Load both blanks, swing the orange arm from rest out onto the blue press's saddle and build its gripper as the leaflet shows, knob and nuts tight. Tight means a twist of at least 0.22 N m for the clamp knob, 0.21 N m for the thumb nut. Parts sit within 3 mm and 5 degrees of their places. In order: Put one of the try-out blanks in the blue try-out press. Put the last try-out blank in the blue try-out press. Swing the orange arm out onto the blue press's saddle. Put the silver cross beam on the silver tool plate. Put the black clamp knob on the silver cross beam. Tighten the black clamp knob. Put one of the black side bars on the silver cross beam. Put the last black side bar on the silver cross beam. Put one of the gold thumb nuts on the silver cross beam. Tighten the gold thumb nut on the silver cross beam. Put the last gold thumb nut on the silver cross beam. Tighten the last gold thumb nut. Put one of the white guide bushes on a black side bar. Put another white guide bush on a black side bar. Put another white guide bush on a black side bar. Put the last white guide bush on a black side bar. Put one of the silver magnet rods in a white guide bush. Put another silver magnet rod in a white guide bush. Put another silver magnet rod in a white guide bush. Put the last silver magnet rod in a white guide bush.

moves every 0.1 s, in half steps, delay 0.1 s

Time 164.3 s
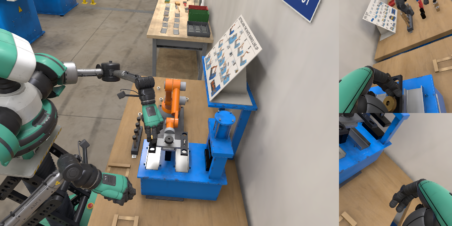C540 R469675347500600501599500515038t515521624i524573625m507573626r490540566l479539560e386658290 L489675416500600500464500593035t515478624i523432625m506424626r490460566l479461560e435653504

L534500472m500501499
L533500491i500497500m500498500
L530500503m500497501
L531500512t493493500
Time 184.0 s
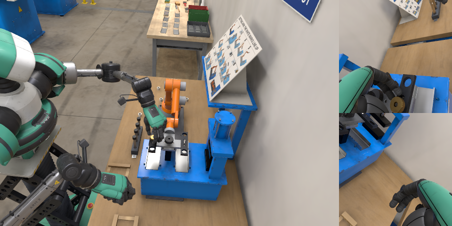C540 R469675347500600501599500515038t515521624i524573625m507573626r490540566l479539560e385658290 L494675415500600500439500579034t515478624i524429625m506428625r490460566l478461560e436652503

L506506501t500495500
L504504499t500495500i500505500m500505500
Lt500496500i499500500m500499500
Lt500496500i500499500
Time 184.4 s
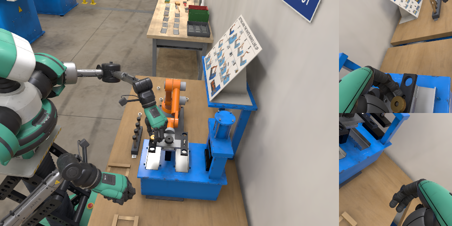C540 R469675347500600501599500515038t515521624i524573625m507573626r490540566l479539560e385658290 L495676415500600500439500579025t515472624i524433625m506433625r490460566l478461560e436653502

Lt501493498i499504499m500503499l501500499
Lt502481493i499511497m500511496r500500498l501500498
L500500500498502501500t503470487i498517495m499517494r500500497l501500497
L502498499498514501500t503468486i498518494m499516493
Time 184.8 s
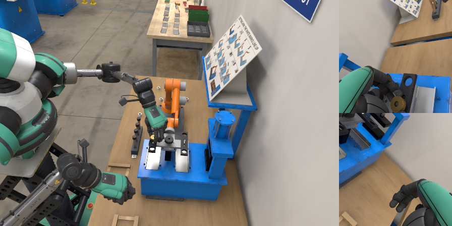C540 R469675347500600501599500515038t515521624i524573625m507573626r490540566l479539560e385658290 L494676416500600500439500579021t515470624i524434625m506433625r490460565l479461559e436653502

L503498500500530500500t503468486m499516494r500500497l501500497
L501498502500536500500t502468486r500500497e505494494
L500498500500534500500m500514494l500500498
L500498500500522500500t499468486i497518494r500500497l500500498
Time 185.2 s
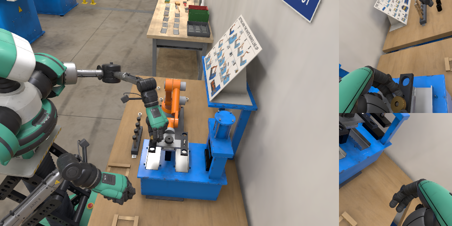C540 R469675347500600501599500515038t515521624i524573625m507573626r490540566l479539560e385658290 L495676416499600500454500589019t519469624i524435625m505436625r490460562l479461556e437652502

hold
Lm500511495r500499497l500499498
hold
L497498500500504500500
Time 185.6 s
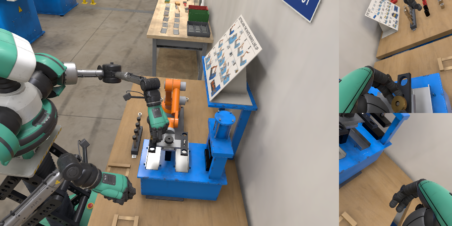C540 R469675347500600501599500515038t515521624i524573625m507573626r490540566l479539560e385658290 L495676416500600500462500593019t517469624i523434625m505437624r490460559l479460553e437652501

L497498500500516500500t500468486r500499499l500499498
L497498500500528500500
L498498497500536500500
L498498497500538500500t499469486i498520493r499499499l500499500
